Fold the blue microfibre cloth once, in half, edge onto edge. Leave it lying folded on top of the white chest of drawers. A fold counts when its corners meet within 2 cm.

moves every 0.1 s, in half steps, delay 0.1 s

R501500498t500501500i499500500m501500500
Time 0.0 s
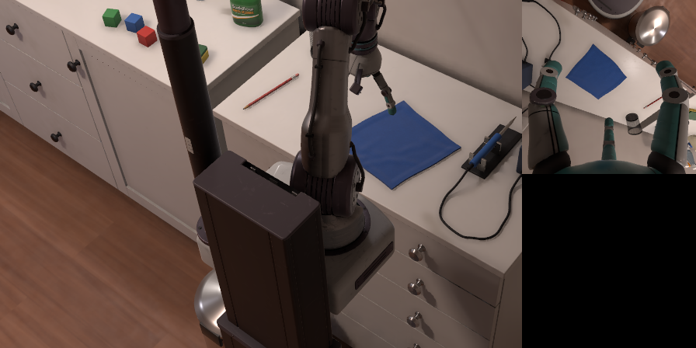C548 R519799561500600500425500566120t500431623i559534623m441534623e507709516

R503502504t500512500i490494500m510494500
R503506511
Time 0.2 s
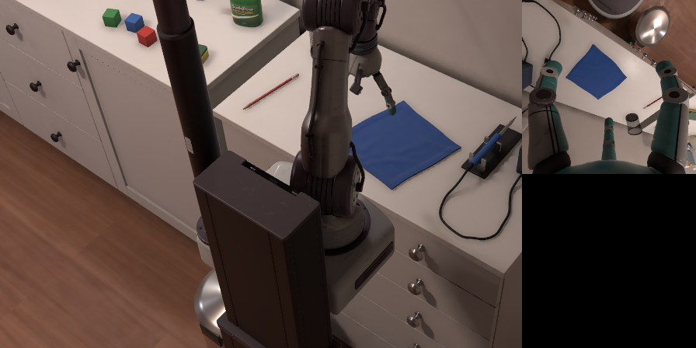C548 R519800562500600500425500566116t500435624i556532624m444532624e507709517

R503514520500502500500t500510499i491495499m509495499
R505524530500506500500t500506499i491495499m509495499
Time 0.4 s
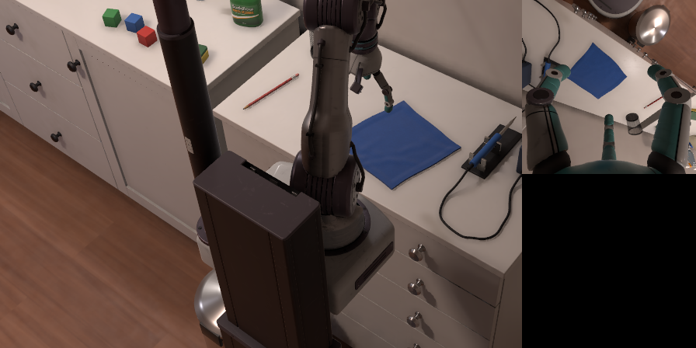C548 R519801564500600500425500566100t500444623i549528623m451528623e507710519

R508532540500506500500t500506500i490494500m510494500
R509540550502506501500t500505500i489494500m511494500
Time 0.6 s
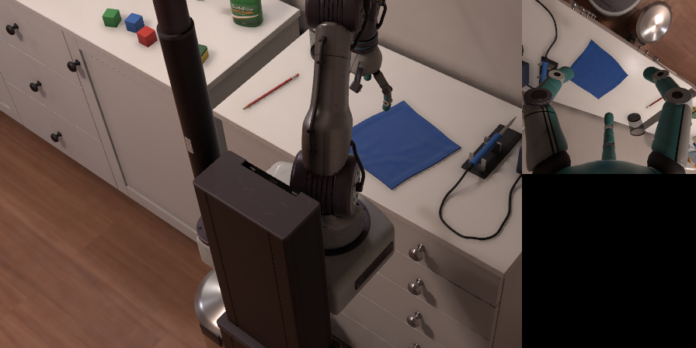C548 R520805568500600499427501568088t500447623i543525623m457525623e509713524

R510546558502508501500t500506500i489494500m511494500
R513552561502508501500t500507500i490494500m510494500
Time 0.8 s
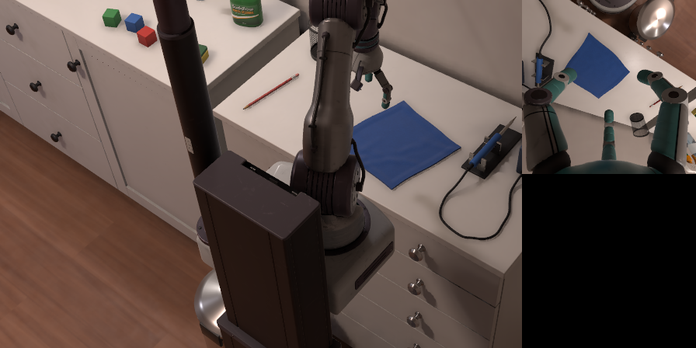C548 R521810575500600499429501570076t500451623i537521623m463521623e510718530

R512556563502510501500t500508500i490494500m510494500
R511560565503510499500t500509500i496498500m504498500
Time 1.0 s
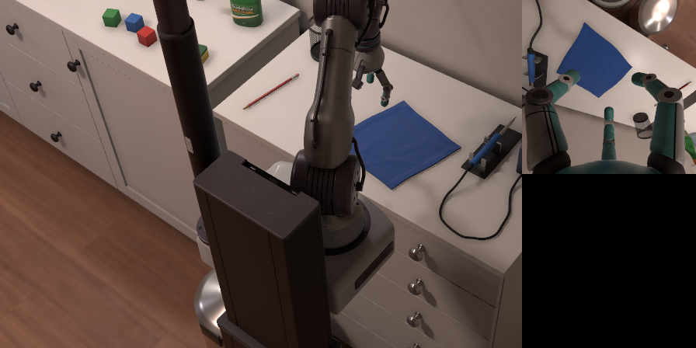C548 R522816582500600499431501573064t500456623i531518623m469518623e511724537

R510564562503510499500t500509500i496498500m504498500
R509568559503512499500t500508500i499500500m501500500
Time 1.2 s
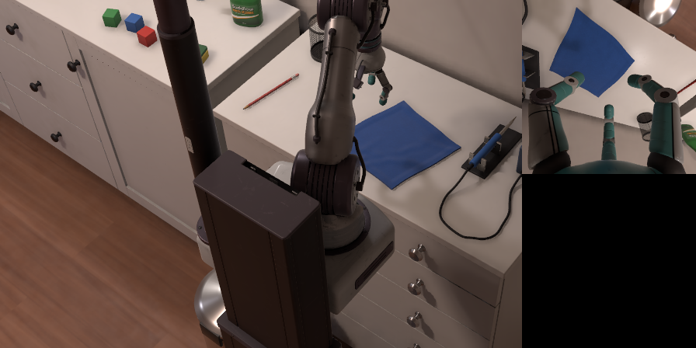C548 R523823589500600499434501575057t500461623i529517623m471517623e512732544

R509570555503512499500t500506499i490494497m510494497
R509568548503510499500t500505500i498499500m502499500
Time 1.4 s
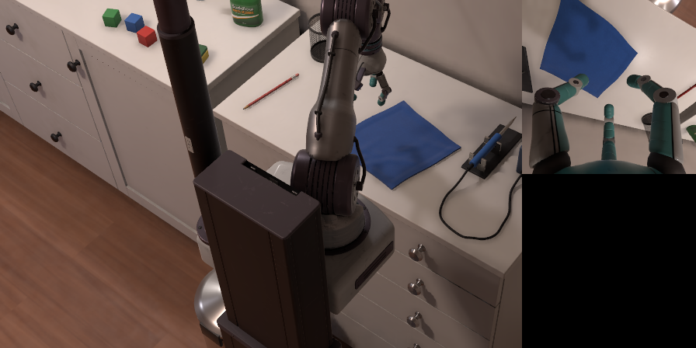C548 R524830595500600499438501578050t500466623i526515623m474515623e513741549

R508564540502510501500t500506499i493496498m507496498
R506560535502510501500t500514497i485492495m515492495
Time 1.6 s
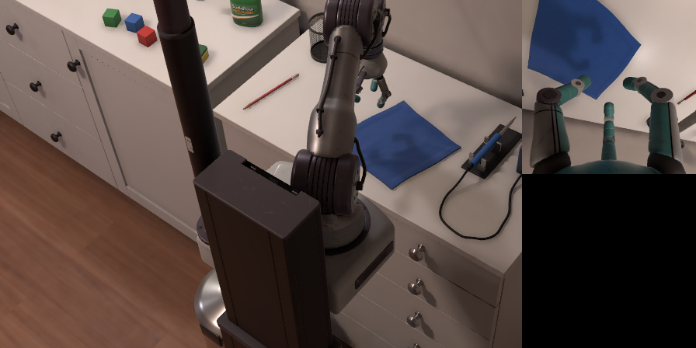C548 R525838600500600499441501580044t500469623i524514622m476514622e514750553

R504556531503508499500t500500501i503502501m497502501
R502550526503508499500
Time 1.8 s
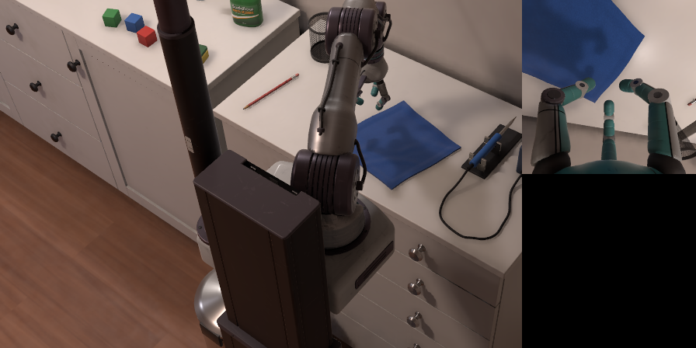C548 R525844604500600499443501582029t500475621i517510620m483510620e514758555

R503544520
R504538514t500498500
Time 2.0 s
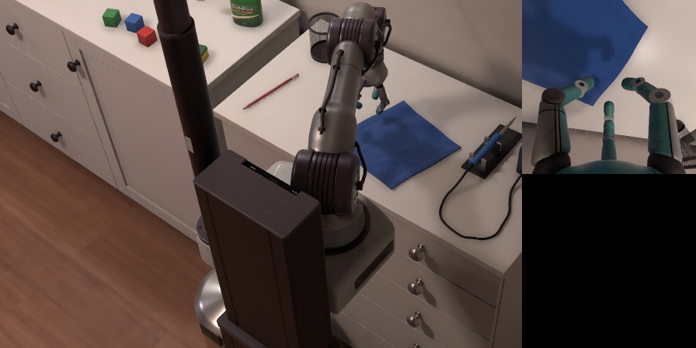C548 R526849606500600499445501584045t500470623i525514623m475514623e515765556

R502528508
R502518505
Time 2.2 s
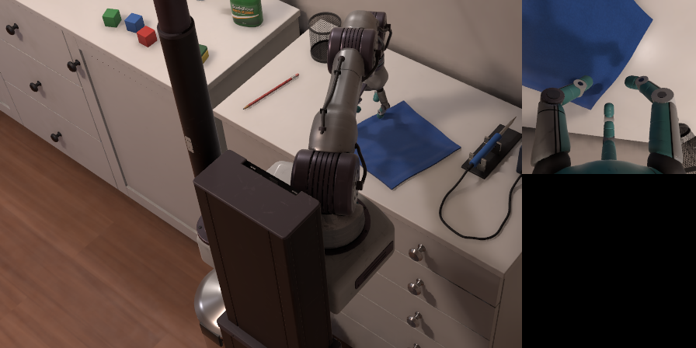C548 R526853607500600500445500584048t500469623i526515623m474515623e515770557

R501508503
R500502500
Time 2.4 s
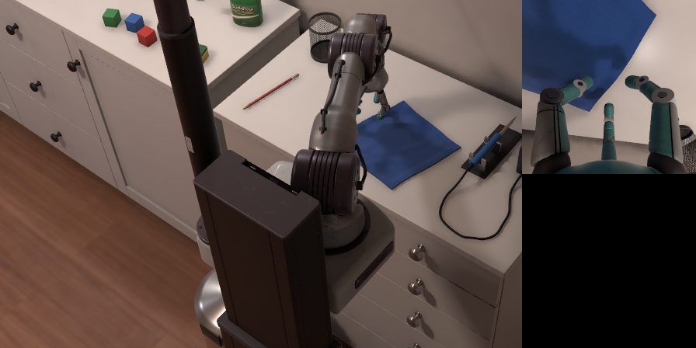C548 R526854608500600500445500583048t500469623i526515623m474515623e515772557

hold
hold
hold
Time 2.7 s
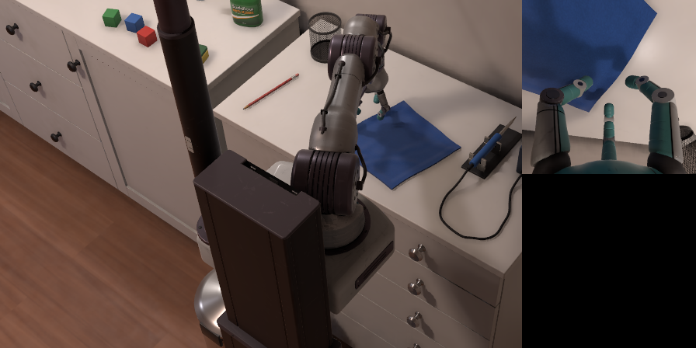C548 R526854608500600500445500583048t500469623i526515623m474515623e515772557

hold
R500498496
hold
R500496496
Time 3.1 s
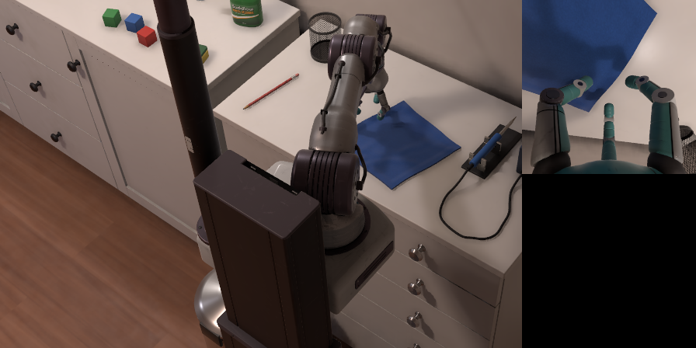C548 R526854608500600500445500583048t500469623i526515623m474515623e515772557

hold
hold
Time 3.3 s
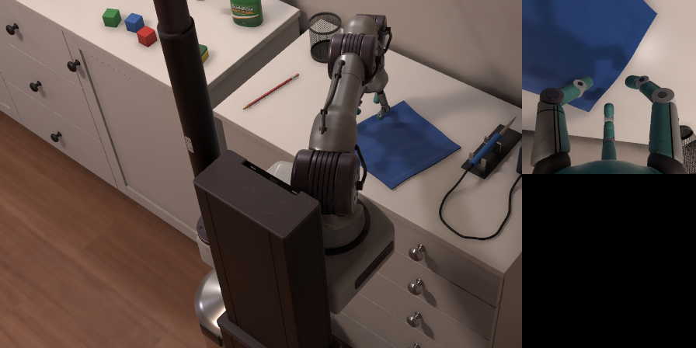C548 R526854608500600500445500583048t500469623i526515623m474515623e515771557

hold
R500502496
R500506496
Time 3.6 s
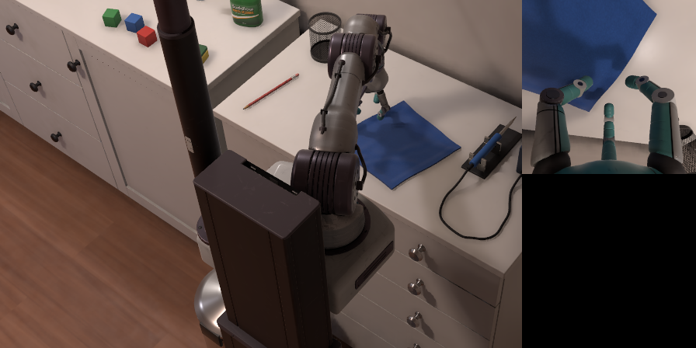C548 R526854608500600500445500583048t500469623i526515623m474515623e515771557

R500510496
R501510498
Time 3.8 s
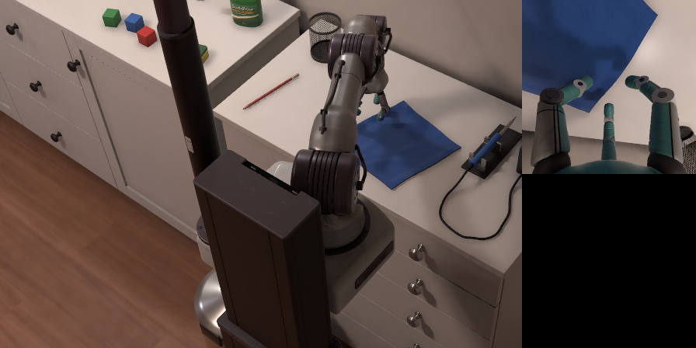C548 R526854608500600500445500583048t500469623i526515623m474515623e515772557

R501510498
R501510498
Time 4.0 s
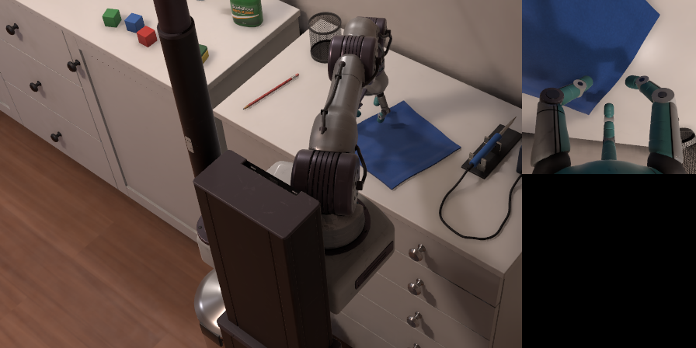C548 R526856608500600500445500583048t500469623i526515623m474515623e515774557

R501508498
R501508498
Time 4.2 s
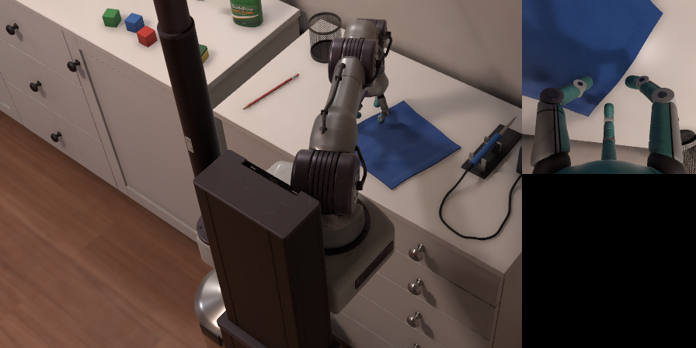C548 R526857608500600500445500583048t500469623i526515623m474515623e515775557

R502510496
R500510496
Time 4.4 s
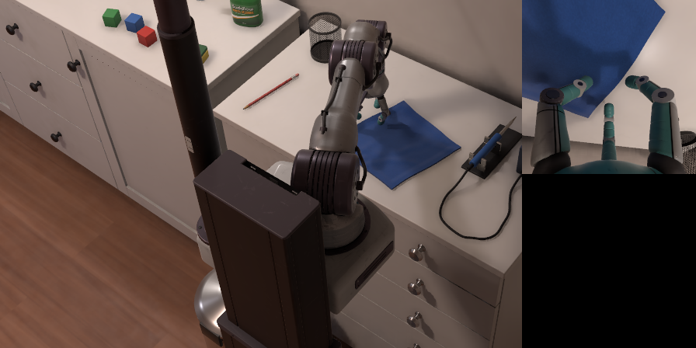C548 R526858608500600500445500583048t500469623i526515623m474515623e515777557

R499508497
R498508499
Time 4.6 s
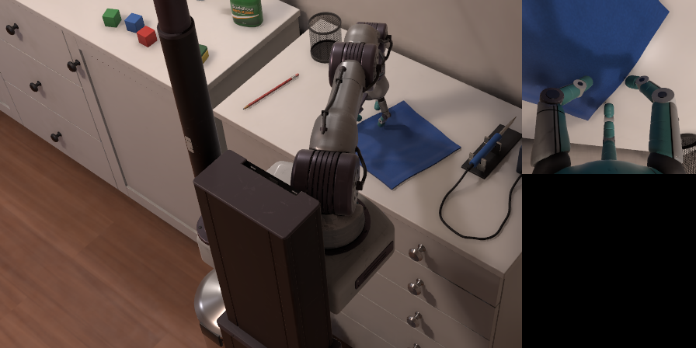C548 R526860608500600500445500583048t500469623i526515623m473515623e515777557

R501508498
R501506498
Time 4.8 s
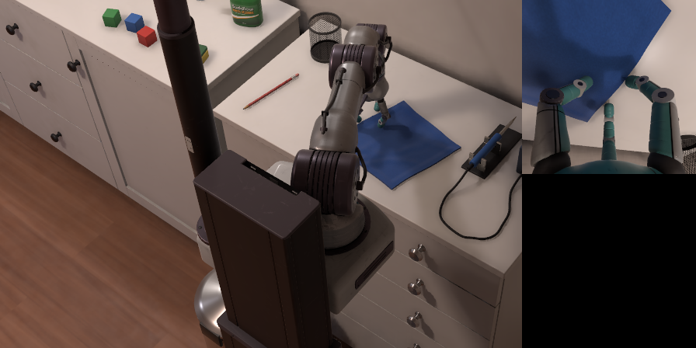C548 R526861608500600500445500583048t500469623i526515623m474515623e515779557

R501504498
R499506497
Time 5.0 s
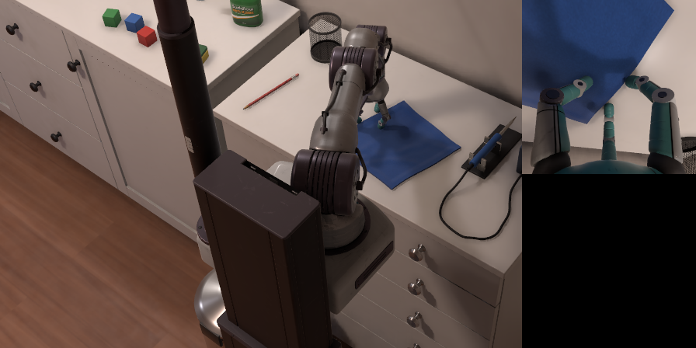C548 R526861608500600500445500583048t500469623i527515623m474515623e515780557

R499508497
R499498497
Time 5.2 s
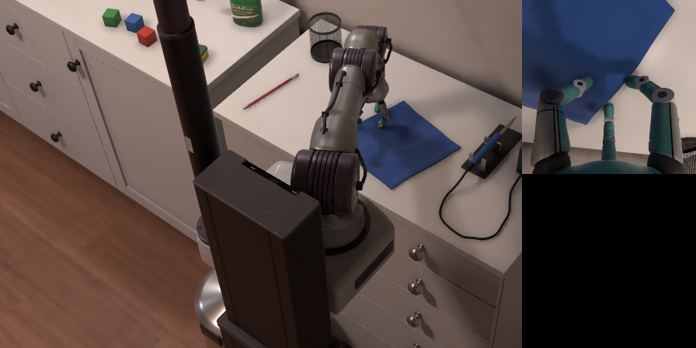C548 R526862608500600500445500583048t500469623i526515623m473515623e515781557

hold
hold
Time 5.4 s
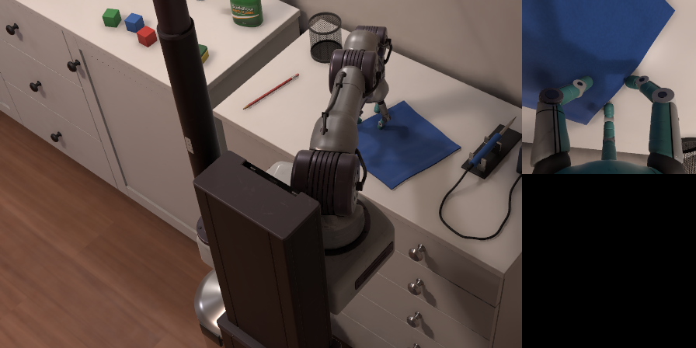C548 R526861608500600500445500583048t500469623i526515623m473515623e515780557

hold
Rt500500501
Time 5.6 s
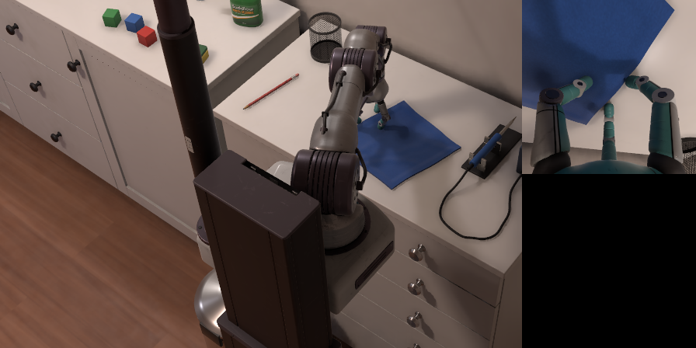C548 R526861608500600500445500583048t500469623i527515623m473515623e515780557

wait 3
R499502497
hold
hold
R501504498
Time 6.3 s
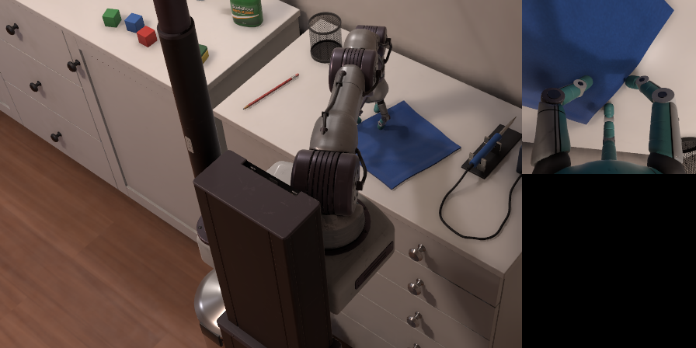C548 R526861608500600500445500583048t500469624i527515623m473515623e515780557

Rt500500499
hold
